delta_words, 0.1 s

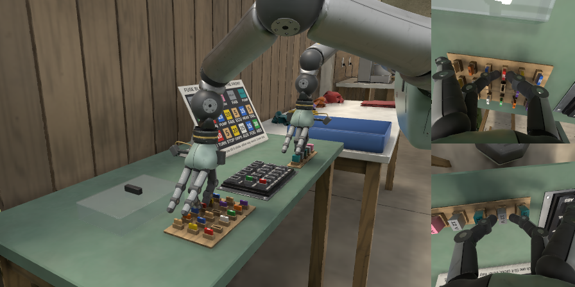R 296 330 1119, -6 99 -10, -53 -12 -84, 21, tips 0 -20 145, 23 102 129, 0 18 146, -23 102 129. L -35 342 734, -6 99 -10, 52 12 85, 9, tips 0 14 145, 23 -93 137, 0 -13 147, -23 -103 129. Base. Camera 373, 0 26 97, 100 1 0

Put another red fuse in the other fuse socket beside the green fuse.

R right 0 tipaway 0 close 1t500500500i500500500m500500500r500500500 L right 0 close 1t500500500i500493494m500500500r500501501 B500500500
